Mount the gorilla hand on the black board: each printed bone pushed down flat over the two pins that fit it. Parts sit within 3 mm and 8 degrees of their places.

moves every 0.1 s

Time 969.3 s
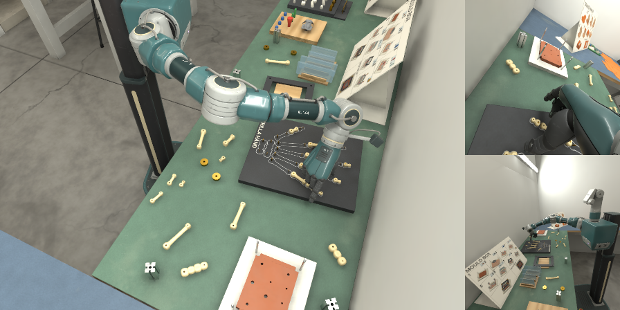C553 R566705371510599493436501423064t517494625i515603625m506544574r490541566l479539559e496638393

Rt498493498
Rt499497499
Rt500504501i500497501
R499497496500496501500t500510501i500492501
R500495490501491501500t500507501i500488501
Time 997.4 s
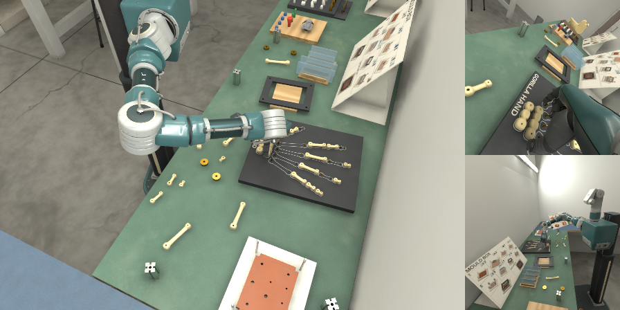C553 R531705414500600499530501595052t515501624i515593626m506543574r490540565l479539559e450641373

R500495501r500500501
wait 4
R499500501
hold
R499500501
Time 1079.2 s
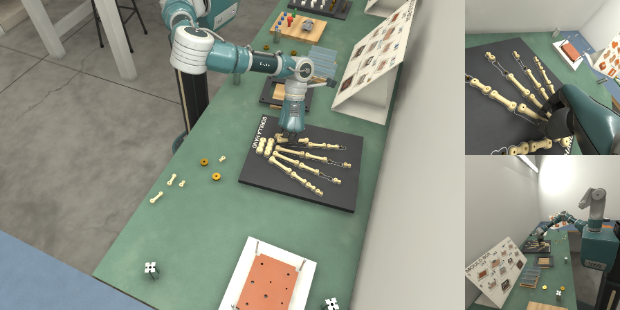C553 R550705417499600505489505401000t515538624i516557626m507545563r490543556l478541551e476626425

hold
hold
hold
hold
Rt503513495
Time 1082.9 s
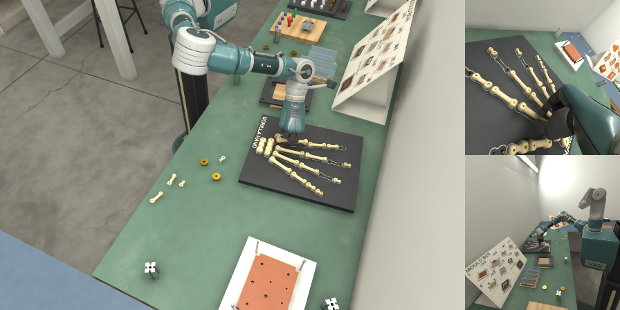C553 R550707418495600505493505400000t516538624i516557625m507545563r490543556l478541551e477627425

R499500501500499498500
R499500501500499498500
R499500501500500498500
R499500501500500498500e498498500
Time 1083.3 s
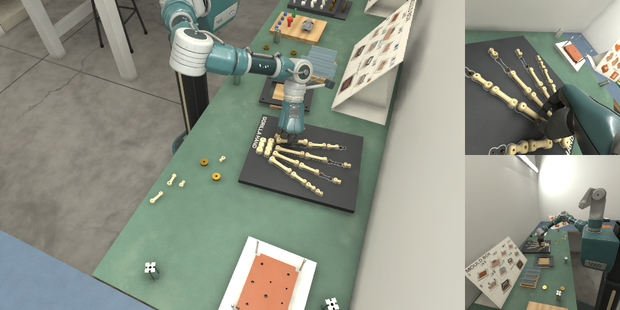C553 R549707417498600505494505400000t516538624i516557625m507545563r490543556l478541551e476627425

R499500501500500498500
hold
hold
R500500502
hold
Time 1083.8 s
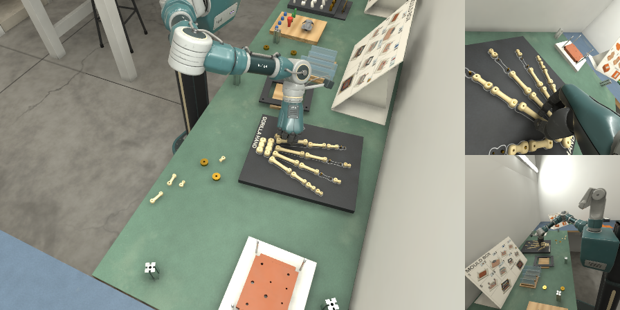C553 R549707417499600505494505400000t516538624i516557625m507545563r490543556l478541551e475627425

R500501501
R500501500
hold
R500500501499500499500
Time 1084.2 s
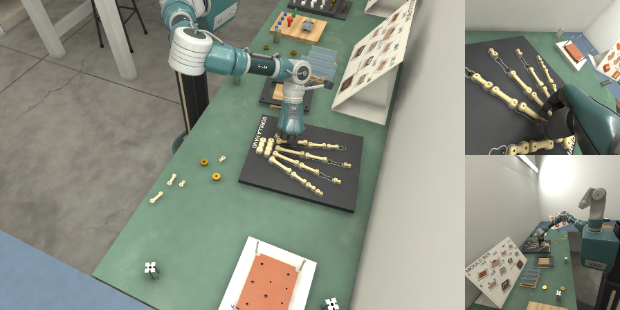C553 R550708417499600506494506400000t516538624i516557625m507545563r490543556l478541551e475627425

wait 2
R500499501
hold
Rt500513496
R500500501
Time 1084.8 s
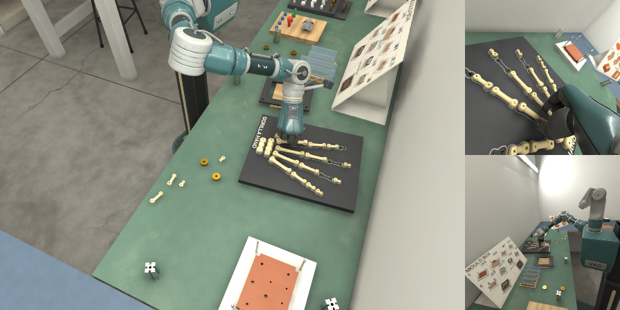C553 R550708417500600505494505400000t516537624i516557625m507545563r490543556l478541551e475627425

R500503501
R499505502500500499500
R499505502
R499503502
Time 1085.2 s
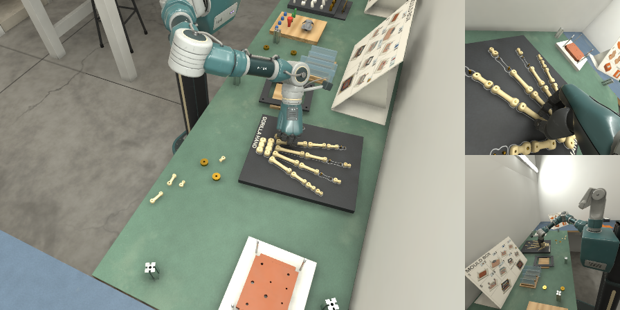C553 R550709417501600505494505400000t516538624i516557625m507545563r490543556l478541551e475628425

hold
hold
Rt500506498i501494498
Rt500499500i500499500
Ri500501500
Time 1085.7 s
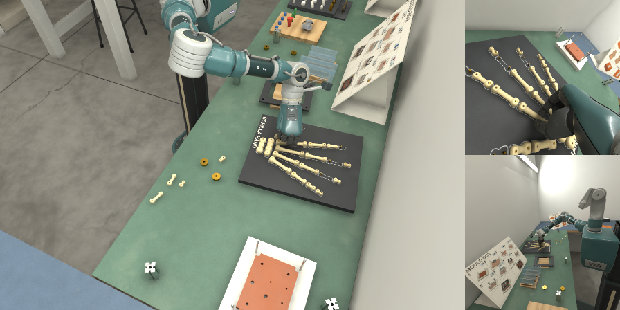C553 R549710417501600505494505400000t516536625i516558626m507545563r490543556l478541551e475628425

Rt500498500i500501500
Rt500498500i500502500
Rt500498500i500503500
hold
Rt500499500i499503500
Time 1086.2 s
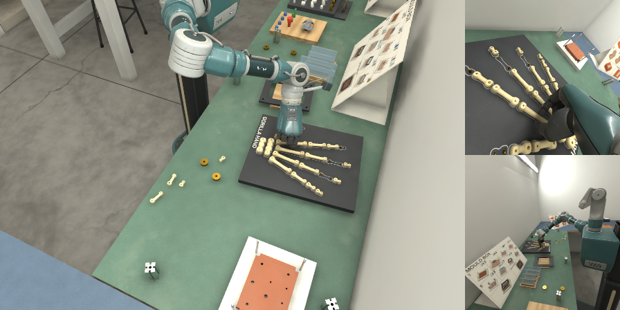C553 R549710417501600505494505400004t515534625i516560625m507545563r490543556l478541551e475628425

R500499501
Ri499503500
R499496501
R499491501
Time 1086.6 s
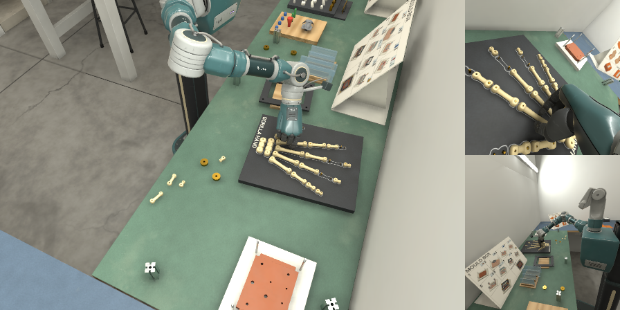C553 R549709417501600505494505400005t515533625i515563625m507545563r490543556l478541551e475628425

R500487501t500499500i500499500m500499503r500498502l500499501
R501487501i500498500m500499504r500499504l500499503
R500490500m500498506r500498507
R500495500m499500507l501499505
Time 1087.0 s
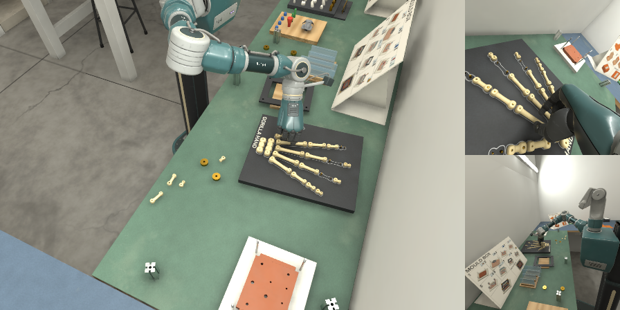C553 R549705417501600505494505400004t515533625i515561625m507543568r490541561l478540554e474626425

Rr500500504
Rm500501504r500500502l500501503
Rr500500502l500500502
Rm500500502
Rt499495501i499507502
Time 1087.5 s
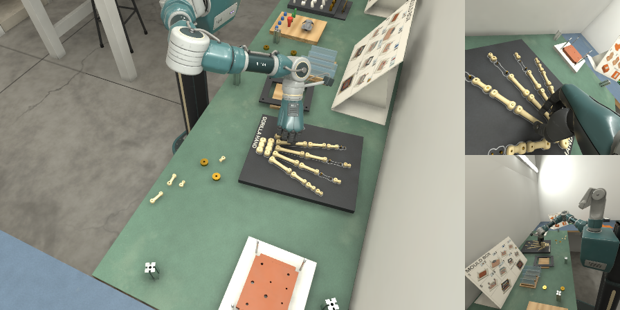C553 R550705417501600505494505400005t515532625i515561625m506543574r490541565l478540559e474626425

Rt499482503i499521503
Rt500467501i499532501
Rt501465498i500534497r500500501l501500501
Rt501474496i501523496r500499501
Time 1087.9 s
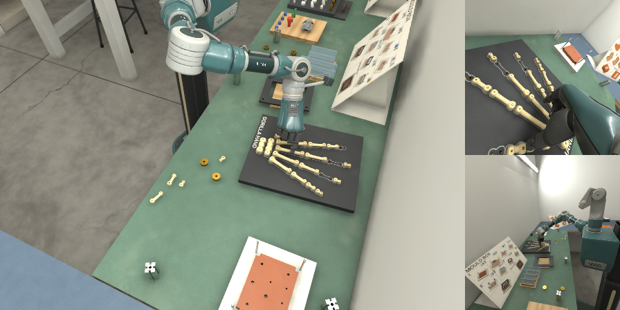C553 R550705417501600505494505400059t515497626i514599626m506544574r490541566l478539559e474626425

hold
hold
hold
hold
R499499501i500498501
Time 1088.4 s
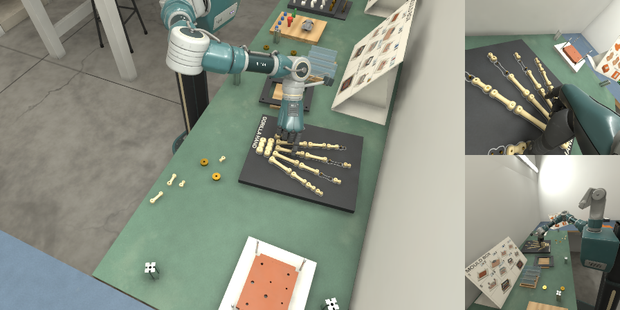C553 R550705417501600505494505400071t515488623i515605624m506544574r490540566l479539559e474626425

R493497501499497500500t500505501i500488502
R484495499499493500500t500511501i500483498
R468492496499487500500t500512501i500487496
R453491493500481500500t500511498i500490489e430511494
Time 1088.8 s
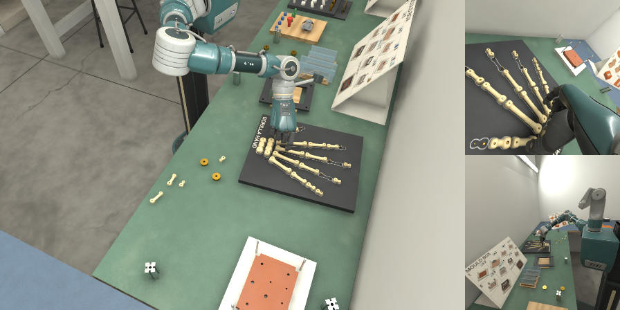C553 R541703416500600504507504400050t516500625i515587621m506544574r490540566l479539559e465626423

R442492491499476500500t500510492i501489485
R438497490499473500500t500512485i501489488e404530509
R436504490499473500500t500510485i501490494e401537522
R434509490499473500500t501511490i501491499e404542534
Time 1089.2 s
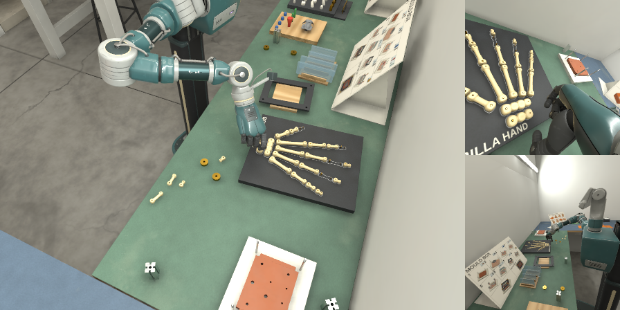C553 R516703411499600503542503409028t516515609i517572608m506544574r490540566l479539559e428636427

R437511490499474500500t501511496i501495500
R443512490499477500500t501510499i501495500
R454514493499481500500t500500499i500499499
R465513495499485500500t499499499i500496499m500500498r500501498l500500499
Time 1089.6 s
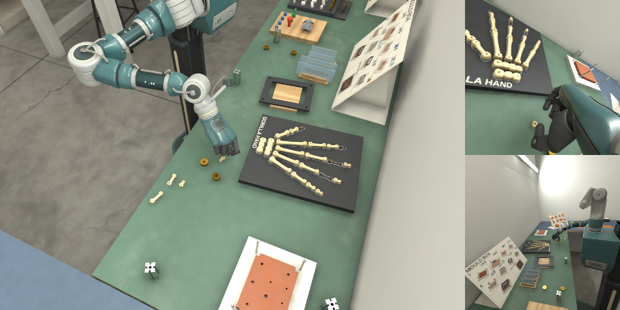C553 R494708407499600501567502426017t517523606i517567607m506544574r490540566l479539559e400651444

R477509496499489500500t500499500i500499500m500500501r500501500l500499500
R485506497499493500500t501503500m500500501
R493503499t501504500r500500501l500500501
Rt500501500i500498500
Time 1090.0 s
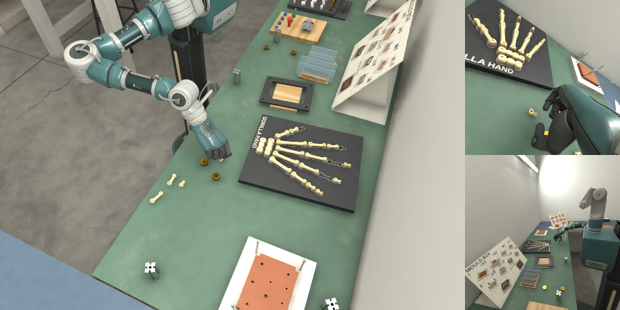C553 R489710406499600500573501432014t517526606i518566607m506543574r490541566l478539560e394654451

Rt500503499i501495499m500500498r500500498l501501498
Rt500501500i500499500m500501500r500499500l501500500
Rt500502500i499502500m500500501
R504505500i499503501m500500501r500500501
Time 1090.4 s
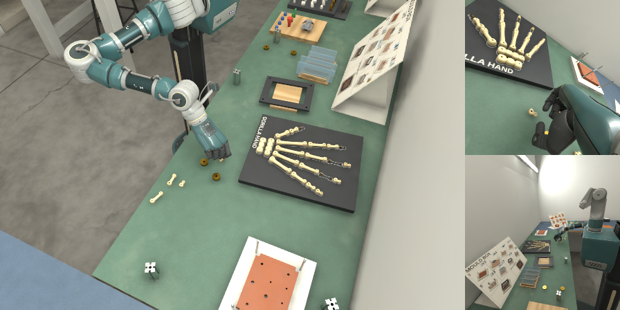C553 R489710406499600500573501432012t517528606i518564607m506544574r490540566l479539559e394654451

R511514499
R512519499
R508518500
R503513501
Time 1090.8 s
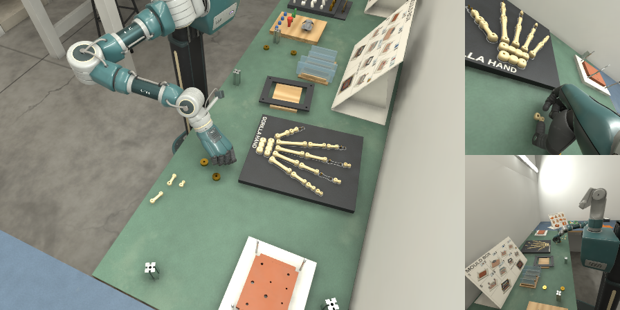C553 R493717405499600501573501432011t517528606i517566608m506544574r490540566l479539560e397652446

R500511501
R500508501
hold
R500501502
hold
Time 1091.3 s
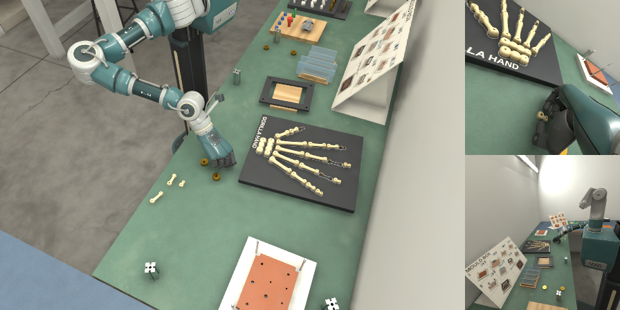C553 R493720405499600500573501432011t517528606i517566608m506544574r490540566l479539560e398651445

hold
Rt500505500i500495500
hold
hold
Ri500496500
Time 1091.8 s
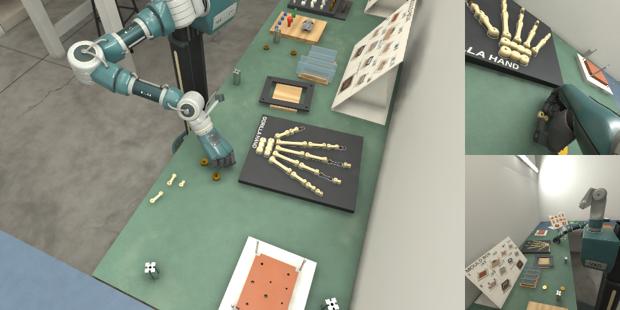C553 R493720405499600500573501432005t517532606i518562607m506544574r490540566l479539560e398651445

Rt500501500i500496500
Rt500502500i500496501
Rt500503500i500496501
Rt500503500i500496500
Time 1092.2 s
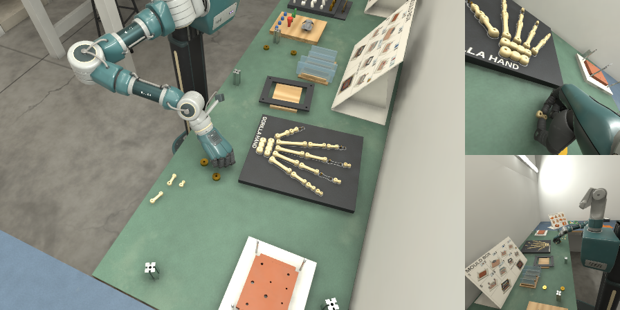C553 R493720405499600500573501432001t517535606i518558608m506543574r490540566l479539560e398651445

Rt500499500i500499500
Rt501501498i501498498m500500499r500500499l500500499
Rm500500497r500500497l500500497
Rt500503499i500497499m500500497
